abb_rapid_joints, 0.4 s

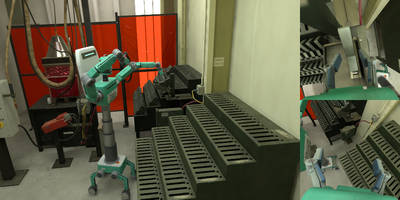R joints 162 47 60 83 -22 -80 155, 416 -237 1630, 27 69 -68, 92 -39 -3, 116. L joints 138 55 35 66 111 69 17, 605 638 1290, 35 12 -93, 30 -95 -1, 50. Torso joints 480. Base. Camera 1040 -2205 2025, -21 92 -33, 98 21 -5
T_ROB_R: MoveAbsJ [162.0,46.5,60.4,83.2,-22.0,-79.6,154.7], vmax, fine, tool0;
T_ROB_R: g_MoveTo 116.0;
T_ROB_L: MoveAbsJ [138.2,54.7,35.2,66.3,111.5,69.1,17.4], vmax, fine, tool0;
T_ROB_L: g_MoveTo 49.6;
Set_torso [479.6];
Set_base [0.0,0.0,0.0];

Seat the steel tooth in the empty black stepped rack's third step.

T_ROB_L: MoveAbsJ [134.7,54.5,35.5,65.1,111.8,66.3,17.0], vmax, fine, tool0;
